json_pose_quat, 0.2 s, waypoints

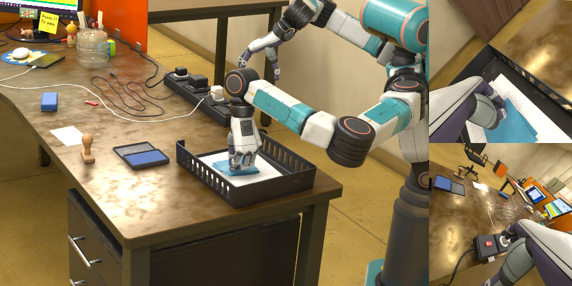R 546 79 171, 0 0 -100, 100 0 0, 93, tips 15 -10 122, 21 103 119, 4 105 123, -13 105 119, -28 101 98. L 524 454 41, 27 -30 -91, 57 -71 40, 0, tips 16 -46 120, 21 -61 122, 4 -60 123, -13 -61 120, -28 -54 107. Camera 164 2120 858, 22 -89 -41, -96 -26 5
{"right": {"position": [0.546, 0.079, 0.171], "rotation": [0.001, -0.708, -0.707, 0.002], "gripper": 0.093, "thumb": [0.015, -0.010, 0.122], "index": [0.021, 0.103, 0.119], "middle": [0.004, 0.105, 0.123], "ring": [-0.013, 0.105, 0.119], "little": [-0.028, 0.101, 0.098]}, "left": {"position": [0.524, 0.454, 0.041], "rotation": [0.191, 0.922, 0.328, 0.080], "gripper": 0.000, "thumb": [0.016, -0.046, 0.120], "index": [0.021, -0.061, 0.122], "middle": [0.004, -0.060, 0.123], "ring": [-0.013, -0.061, 0.120], "little": [-0.028, -0.054, 0.107]}}

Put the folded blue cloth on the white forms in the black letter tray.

{"right": {"position": [0.548, 0.081, 0.170], "rotation": [0.001, -0.707, -0.707, 0.002]}, "left": {"position": [0.526, 0.452, 0.034], "rotation": [0.193, 0.921, 0.329, 0.074], "ring": [-0.013, -0.060, 0.120]}}
